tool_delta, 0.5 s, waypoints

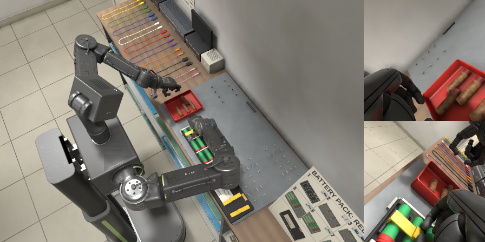R -39 1329 762, -1 100 4, -47 -4 88, 2, tips 14 29 90, 15 50 92, 5 36 62, -9 34 56, -18 33 50. L -135 1269 937, 10 99 4, -92 10 -39, 13, tips 14 -21 90, 14 -57 92, 5 -36 62, -9 -34 55, -18 -32 50. Base. Camera 1370, -6 85 52, 100 7 0

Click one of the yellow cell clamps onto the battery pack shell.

R500499509502501500499t500505500i501492500m500500500r500499499l500500500 L500500500499499500499t500500500i500500500m500500500l500500500 B500501500
